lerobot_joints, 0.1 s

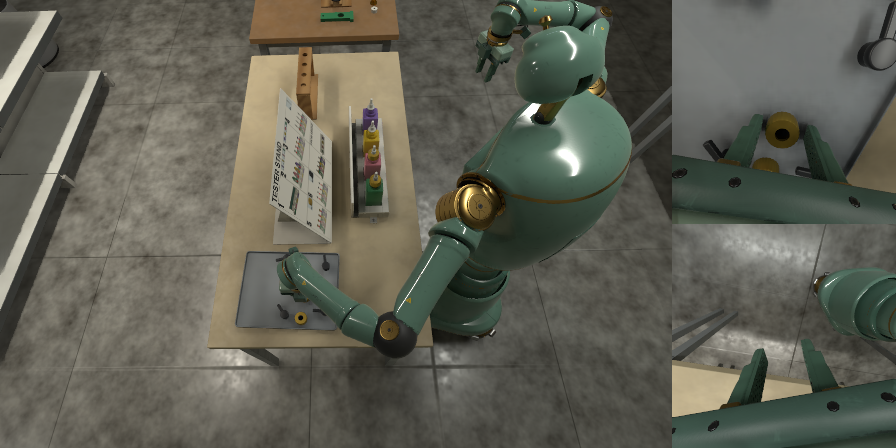R joints 96 74 -72 131 -126 128 -58, 361 -314 222, 0 0 -100, -94 35 0, 40. L joints 123 109 -130 102 105 -90 -21, 284 586 23, 0 0 -100, -70 -71 0, 48. Torso joints 302. Base. Camera -18 704 1071, 34 -30 -89, -70 -71 -3
{"right_j1.pos": 96.0, "right_j2.pos": 74.3, "right_j3.pos": -71.8, "right_j4.pos": 130.6, "right_j5.pos": -125.9, "right_j6.pos": 128.3, "right_j7.pos": -58.0, "right_grip.pos": 36, "left_j1.pos": 123.0, "left_j2.pos": 108.9, "left_j3.pos": -130.2, "left_j4.pos": 102.0, "left_j5.pos": 105.1, "left_j6.pos": -89.8, "left_j7.pos": -21.0, "left_grip.pos": 44, "t1.pos": 301.7, "forward.pos": 0.0, "left.pos": 0.0, "turn_left.pos": 0.0}

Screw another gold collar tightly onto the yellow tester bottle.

{"right_j1.pos": 96.1, "right_j2.pos": 74.2, "right_j3.pos": -71.8, "right_j4.pos": 130.6, "right_j5.pos": -125.9, "right_j6.pos": 128.3, "right_j7.pos": -58.0, "right_grip.pos": 36, "left_j1.pos": 122.9, "left_j2.pos": 108.9, "left_j3.pos": -130.4, "left_j4.pos": 101.9, "left_j5.pos": 104.9, "left_j6.pos": -89.3, "left_j7.pos": -21.2, "left_grip.pos": 44, "t1.pos": 301.7, "forward.pos": 0.0, "left.pos": 0.1, "turn_left.pos": 0.0}
